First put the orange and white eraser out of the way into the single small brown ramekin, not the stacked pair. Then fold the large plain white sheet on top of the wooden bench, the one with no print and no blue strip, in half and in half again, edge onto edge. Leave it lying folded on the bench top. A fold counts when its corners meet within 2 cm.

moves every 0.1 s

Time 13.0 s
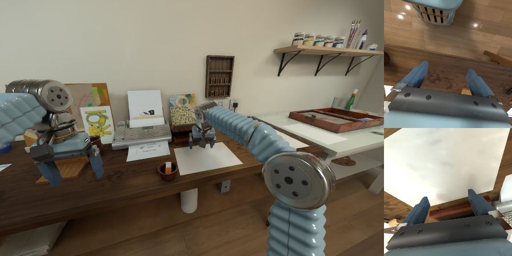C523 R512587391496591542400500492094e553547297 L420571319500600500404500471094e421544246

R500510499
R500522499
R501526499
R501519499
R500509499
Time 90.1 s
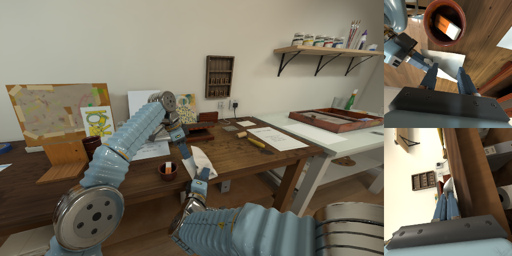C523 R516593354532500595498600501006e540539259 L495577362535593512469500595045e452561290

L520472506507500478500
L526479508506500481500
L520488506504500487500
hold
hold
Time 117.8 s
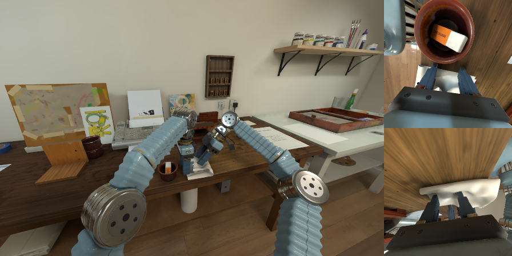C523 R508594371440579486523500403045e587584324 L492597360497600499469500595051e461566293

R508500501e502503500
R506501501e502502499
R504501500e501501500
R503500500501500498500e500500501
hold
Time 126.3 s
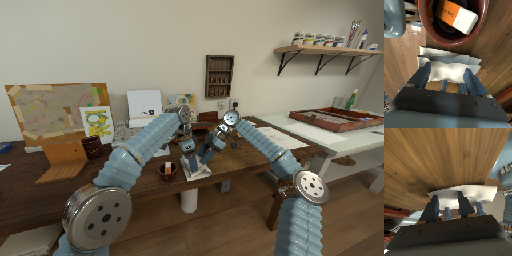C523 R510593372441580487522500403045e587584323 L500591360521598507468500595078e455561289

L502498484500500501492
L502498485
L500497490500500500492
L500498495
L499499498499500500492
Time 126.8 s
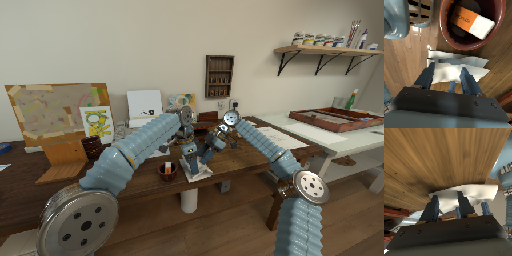C523 R510593372441580487522500403045e587584323 L501591355520598507468500595062e452557284

hold
L499498499500500500494
hold
hold
L500499499
L500496499
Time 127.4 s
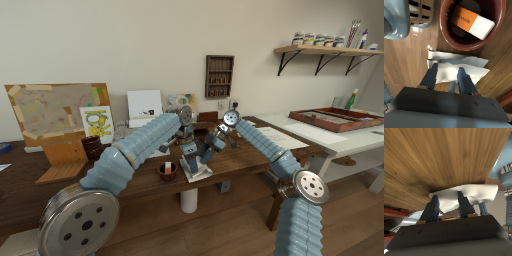C523 R510593372441580487522500403045e587584323 L501591355519598506468500595048e452557285

R499499499 L500490499
L498485500500500499503
R499500499 L494483501501500498500
R499500500 L490484501501500497500
R498499503 L487485502501500497500
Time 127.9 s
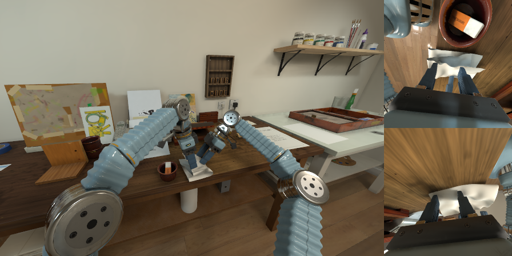C523 R510594372441580487522500403045e587584323 L499585356522597507469500595051e453558285

R497498506 L486486502501500497500
R497499507 L485487503501500497500
R497499506 L483489502501500497500
R497499506 L481492503
R497498506 L484494502
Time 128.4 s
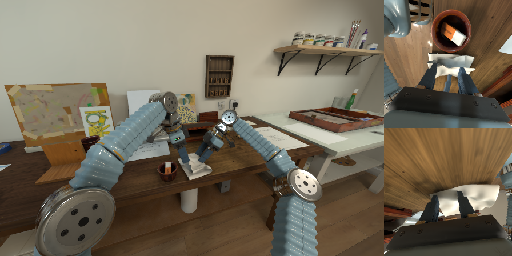C523 R508594376441580487522500403045e584584326 L492579357526596508468500595051e449558286

R498498506
R498498505
hold
hold
hold
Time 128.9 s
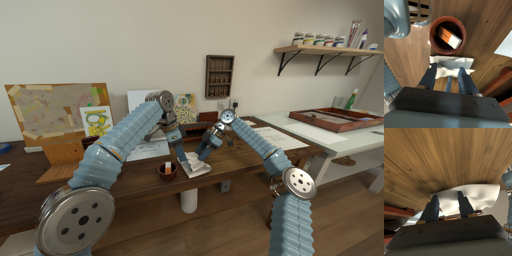C523 R508594378441580487523500403045e581584327 L490579358526596508468500595051e449558286

L497503501500498501512
L495508504500495502526
L495510506499494503500
L495510506499494503513
L496512506499494504500
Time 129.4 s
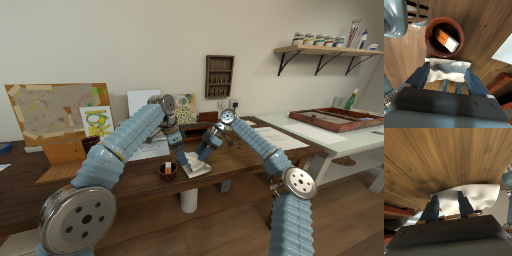C523 R508594378441580487522500403045e582584327 L488583360522597509462500592086e449559287

L496515505498495506500
L499519502496497509500
L500522500495499511500
L501519499495500510500
R500497499 L500515499496500508500
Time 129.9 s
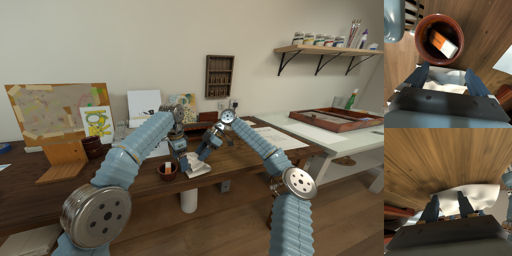C523 R508594378441580487522500403045e581584327 L488592362509600504458500591086e455563291

R501490499 L500513499497500506500
R502483498500500500496 L500512499498500506500
R502479495 L500507499
R502480490500499501492
R501481482500497502492e503498497
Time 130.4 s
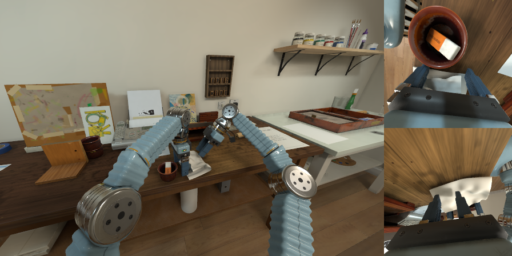C523 R509587376441580487523501403036e580581326 L488597362500600500457500590086e458565293

R501484474499495503492
R500486470499495503492
R500487469499495503492
R498491469499495503492
R496497468499496503492
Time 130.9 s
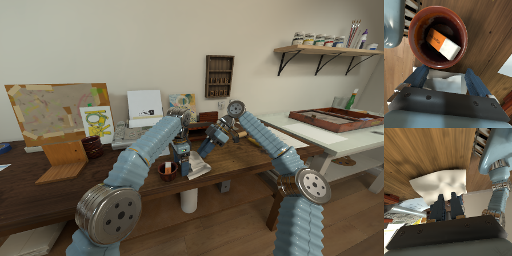C523 R509581363438576481530501405017e586580322 L488597362500600500457500590086e458565293

R494501467499497502493
R494502470499497502495
R496501481
R498500492499499501497
hold
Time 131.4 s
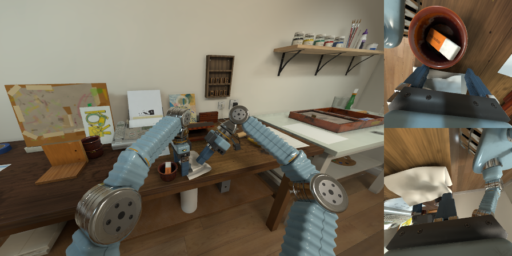C523 R507582352437574478534501406000e592581317 L488597362500600500457500590086e458566293

hold
hold
R497505497499503503500
R495512496498506506500
R495514496498506506500e517517497
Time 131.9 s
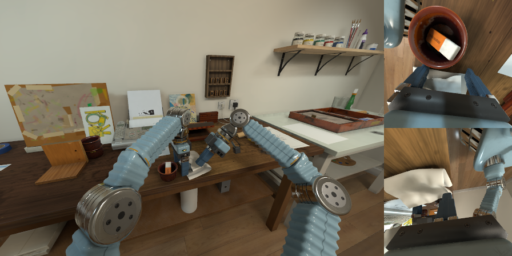C523 R506585351433572479530500405000e595584316 L488597362500600500457500590086e458566293

R495513497
R494512497500501501500
R495512497
R495510497
R495509497
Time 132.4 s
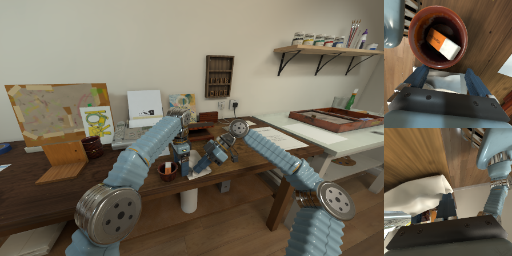C523 R504592350431569480527500404000e598588316 L488598362500600500457500590086e458565293

R495505496
R494502496
R494499496
R494499497
hold
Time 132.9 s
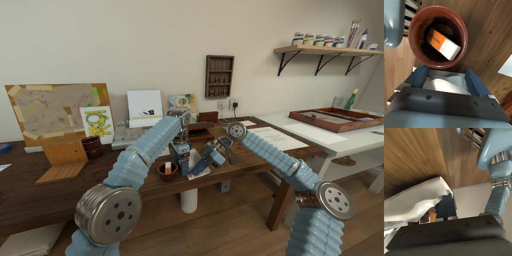C523 R502593349431569480527500404000e598588316 L488598362500600500457500591086e458565293

R498499498
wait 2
R499498499
L499497499500500500497
R498500499 L499493499501499498496
R498501499 L499489498502499497508
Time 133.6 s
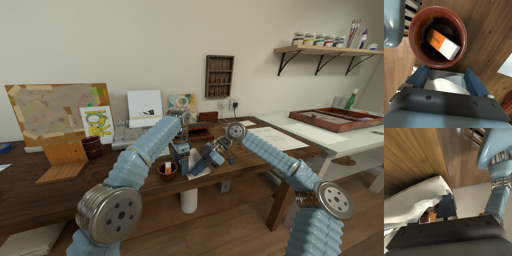C523 R501594349431569480527500404000e598588317 L488597362501600500457500590082e458565293

R497501498 L498487498502499496500
L499490497501499497492
L500494496
L502497494500499500492
L502498493500499501500
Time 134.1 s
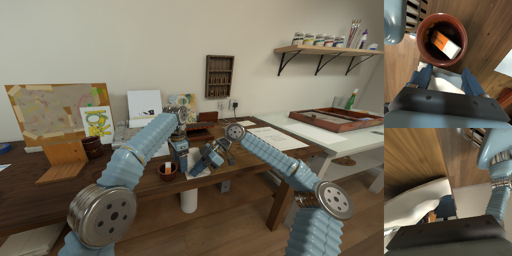C523 R500594348431569480527500404000e598588317 L488593361504600502456500590069e456563291

L502499493500498501492
L502499493
L502500494499502501492
L503502497499510503500
L503504499499512503500
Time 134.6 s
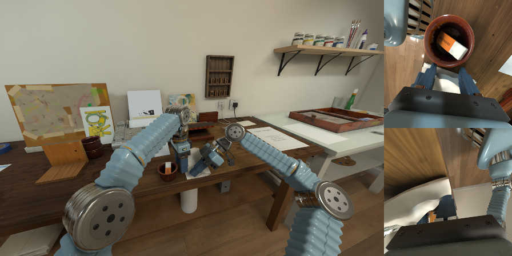C523 R500594349431569480527500404000e598588317 L489594359502600501459500591053e457562290

L503504499499509502500
L501504499
L500505499
L499504499500500500503
L499501499500500500503
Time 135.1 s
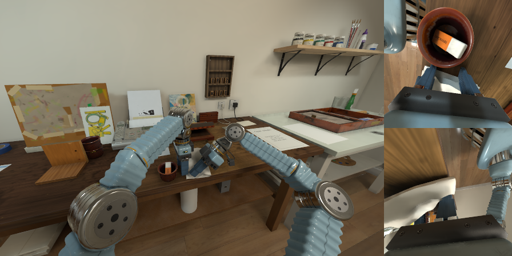C523 R500594348431569480527500404000e598588317 L490597359500600500466500594056e457563290

L499499499
hold
hold
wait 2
R500499499500500503500 L500498499506500501500
R500499499499500506500 L500497499512501502500
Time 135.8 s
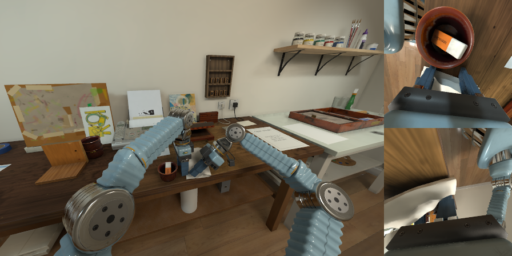C523 R500594349429568480527501404000e599589316 L490597359499600504466496594056e456562289

R500499499498500507500 L500495498515501502500
R500499499498500506500 L499495499514501502503
R500499499499500504500 L500496500509503501500
R500499499 L501498501504507501504
L502499501501509500500
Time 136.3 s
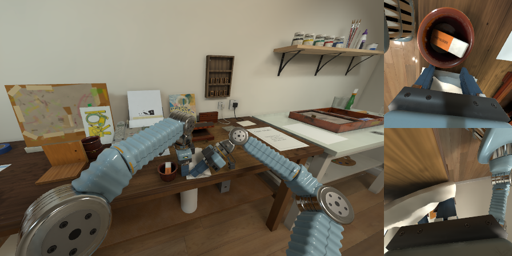C523 R501594349424562479527501404000e601594317 L491596359497598520473480594060e452554280

L502499501500510500500
L502499501500510500500
L501499501500510500504
L501499501500509500500
R499499499500500500500 L501500500500509500500
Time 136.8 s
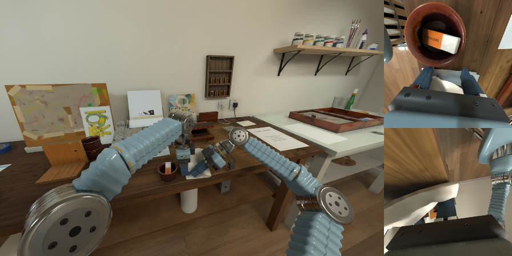C523 R501594349424562479527501404000e601594317 L492596360501598520489480597064e451555281

L501499500500506500500
hold
hold
hold
R502495499 L498499499500496500500
R503491499500500499500 L497499498500492500497
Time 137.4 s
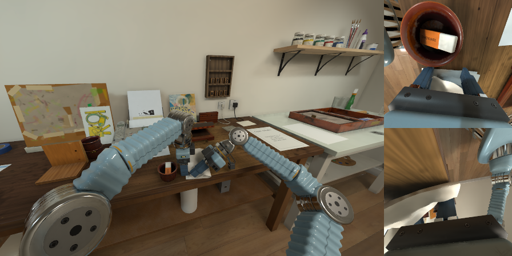C523 R501594349424562479527500404000e601594317 L492596360502598520492481598064e451555282

R504487499500500498500 L496499498500490500500
R504486499501500498500 L496499498501490500500
R505485499501500498500 L496499498501489500500
R505484499501500498500 L497499498501490500500
R505483499501500498500 L498499499500493500500
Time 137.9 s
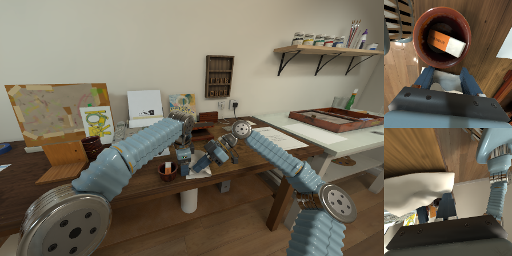C523 R503588349426564479527500404000e600589316 L490596360498598520473480594061e452554281

R504485499501500498500 L499499499500497500503
R503490500
R501495499
hold
hold
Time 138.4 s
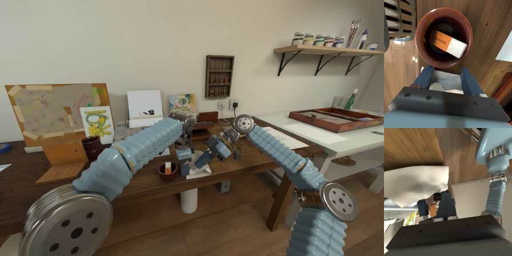C523 R505584349427565480527501404000e599587315 L490596360498598519471481594064e452554281

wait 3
R498502499499500501500 L499497499502499501500
R497505499499500502500 L499495499503499501500
R497507499499500503500 L499494499504500501500
R498506499499500504500 L499494499504502501503
R499503499 L501495500503507501503
